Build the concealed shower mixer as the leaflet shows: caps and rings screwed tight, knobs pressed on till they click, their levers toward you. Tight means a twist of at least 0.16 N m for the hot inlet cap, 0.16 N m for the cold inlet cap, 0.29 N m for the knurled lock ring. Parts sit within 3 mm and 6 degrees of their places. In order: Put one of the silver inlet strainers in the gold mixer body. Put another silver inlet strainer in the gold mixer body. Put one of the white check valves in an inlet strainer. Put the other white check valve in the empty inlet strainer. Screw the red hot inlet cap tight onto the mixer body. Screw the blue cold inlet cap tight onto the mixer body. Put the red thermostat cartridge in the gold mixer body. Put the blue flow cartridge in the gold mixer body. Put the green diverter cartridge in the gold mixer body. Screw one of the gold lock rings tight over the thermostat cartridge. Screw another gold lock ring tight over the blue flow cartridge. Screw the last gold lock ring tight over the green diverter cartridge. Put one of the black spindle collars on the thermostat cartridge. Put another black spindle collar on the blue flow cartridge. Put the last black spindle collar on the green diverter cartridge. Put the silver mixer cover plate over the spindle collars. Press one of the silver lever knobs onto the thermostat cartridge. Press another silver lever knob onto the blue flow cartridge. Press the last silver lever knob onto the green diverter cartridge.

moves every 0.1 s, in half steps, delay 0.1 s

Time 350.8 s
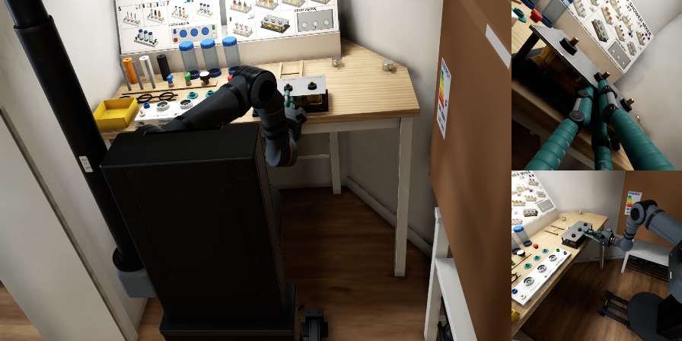C537 R497692586512499599500400499010e478635503

R500500500500500500517
hold
hold
hold
hold
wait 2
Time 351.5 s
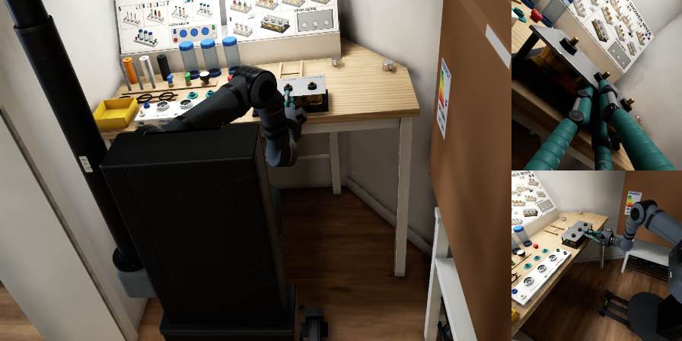C537 R497692586512499599500400499018e478635503

hold
hold
R499500496
R498500487
R496500472
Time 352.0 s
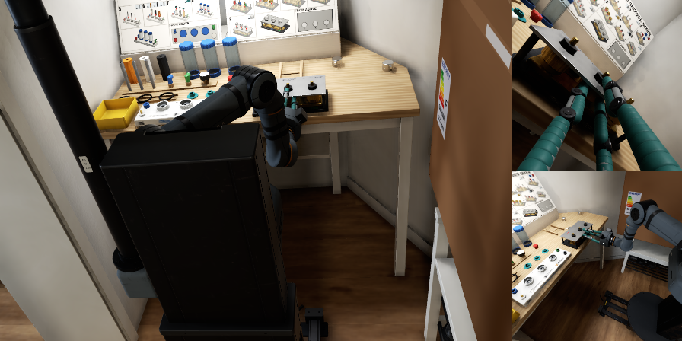C537 R497692586512499599500400499027e478635502

R495498456498500501526
R495492456488494508500
R499484465479488519500
R502476477468482528500
R500470486457478533500
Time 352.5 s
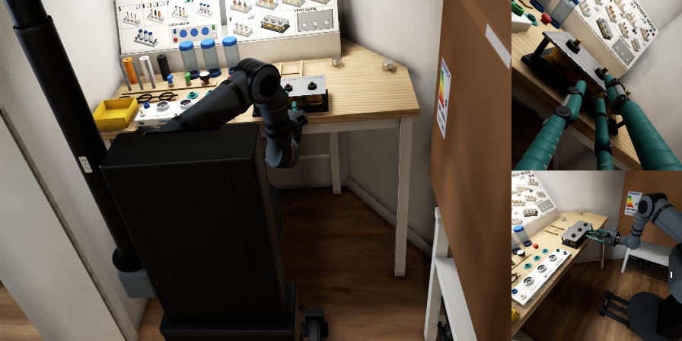C537 R496690576507511599509401511044e483620495

R502466489451480535500
R505466489450482533500
R505468489449486528500
R508470487448490522500
R511474483446492516500
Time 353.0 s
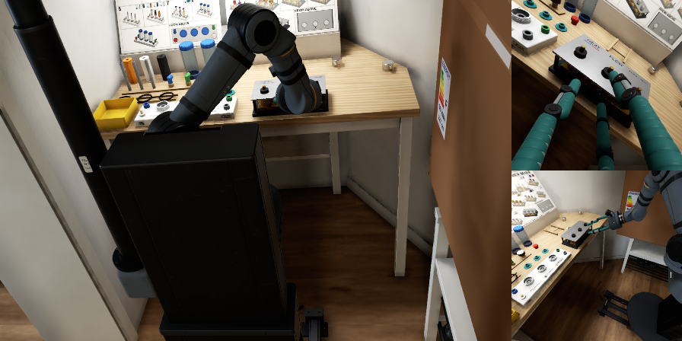C537 R497681573483552584530422555053e482590495

R515480478446496512500
R520490475446500505500
R521496474444502498500
R521498474444502491500
R522498476442504485500
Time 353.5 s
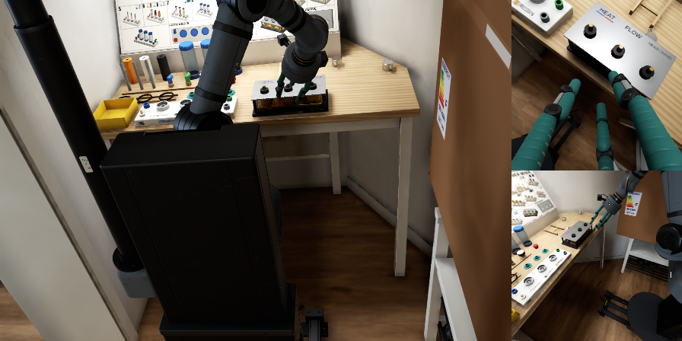C537 R501677566479585548533461586053e480580500

R522498476444506480500
R522498476446508476500
R518496481457508478500
R516496487470506484500
R509498492483502492500
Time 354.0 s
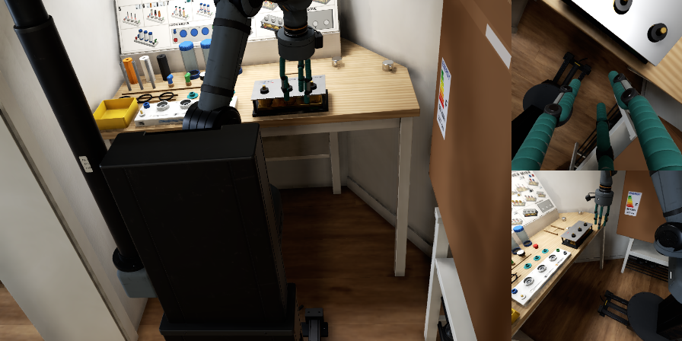C537 R506676560497600505535496594053e478584510

R502500496493500497500
hold
hold
hold
hold
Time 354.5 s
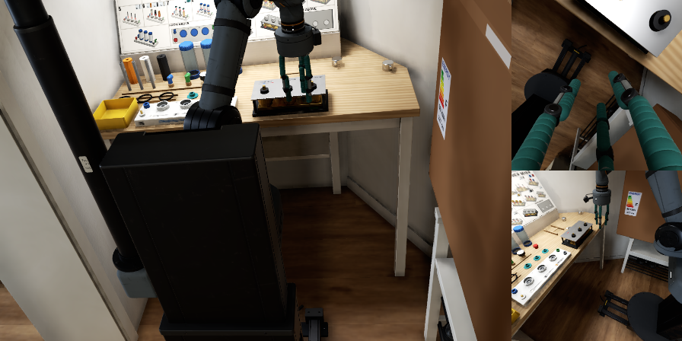C537 R507676560500600500535500594053e477584511

hold
R498500501
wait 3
B504500500
B513500500
B526500500
R502504506 B538500500
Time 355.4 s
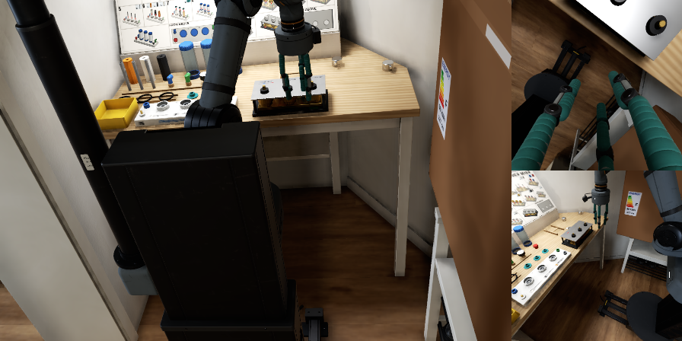C537 R507675565500600501535499594053e478584517

B548500501
B556500501
B561500501
B563500500
B564500500
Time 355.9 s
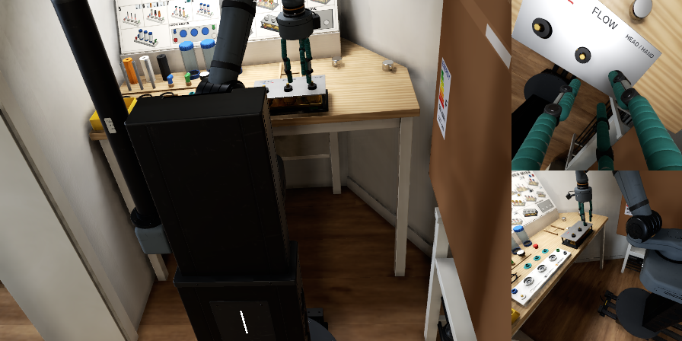C537 R510676596500600500535500594053e481584547

B561500501
B556499501
R499500498 B547499501
B538500500
B526500500
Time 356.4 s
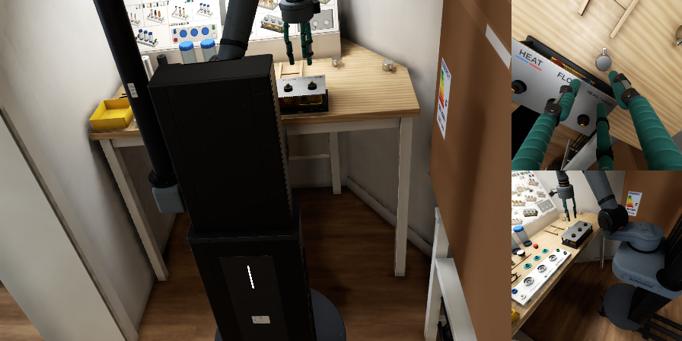C537 R514676626500600500535500594053e485585575

B514500500
hold
hold
hold
hold
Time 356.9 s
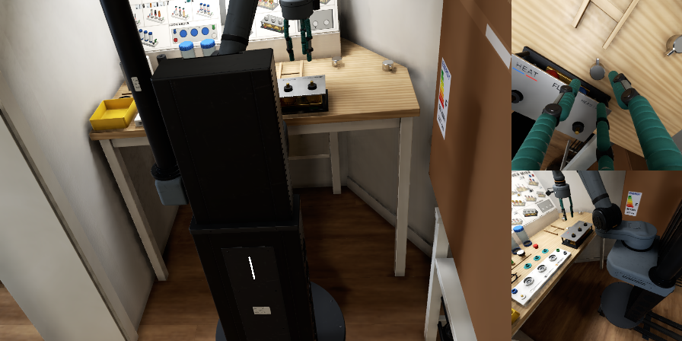C537 R514676627500600500535500594053e485584579

hold
hold
hold
R500512500
R501528502
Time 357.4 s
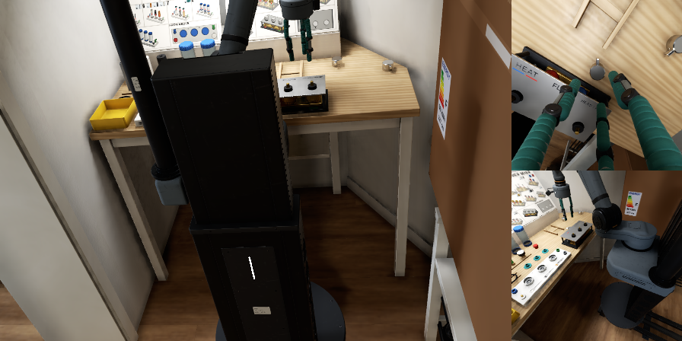C537 R514677627500600500535500594053e485585579

R503548501
R503562501
R503568501
R502566499
R499558498
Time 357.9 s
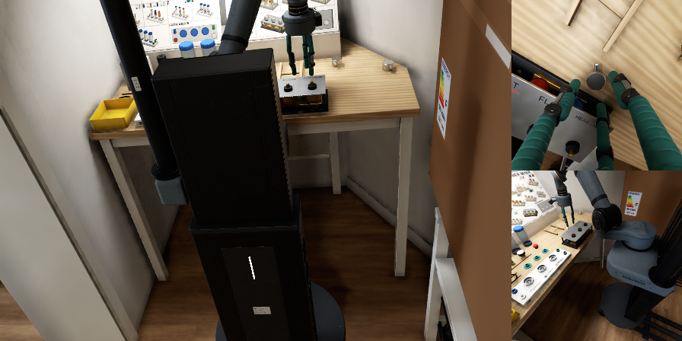C537 R515695627500600500535500594053e488590584

R501550497
R500536500
R499520503
R498508501
hold
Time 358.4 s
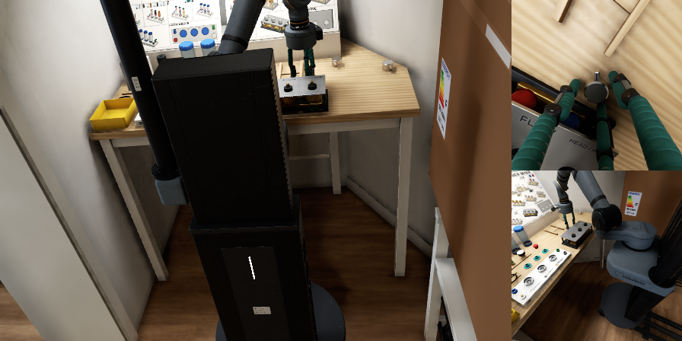C537 R514702627500600500535500594053e489594586

hold
R500498500500500500477
R500500500
hold
hold
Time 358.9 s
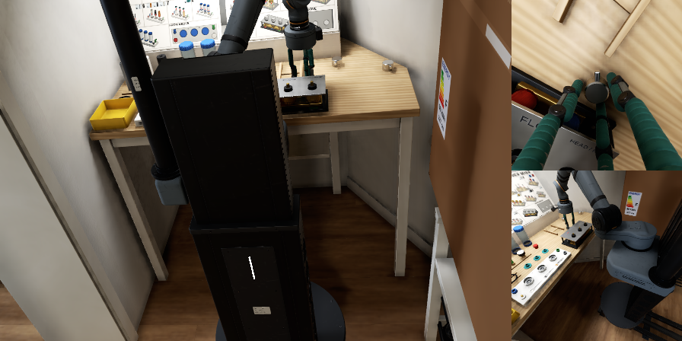C537 R514701627500600500535500594037e489594586

hold
hold
R500500500500500500493
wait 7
R502500499
R501500497
